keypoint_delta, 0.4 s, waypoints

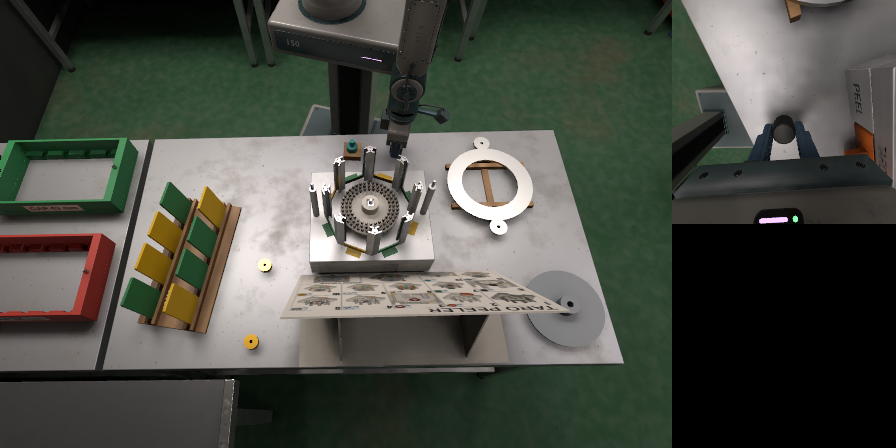R 129 825 605, 0 100 0, -22 0 -98, 31. Base. Camera 848, -2 90 43, 100 3 0

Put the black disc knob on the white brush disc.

R501472499494499470508499529 B500500500
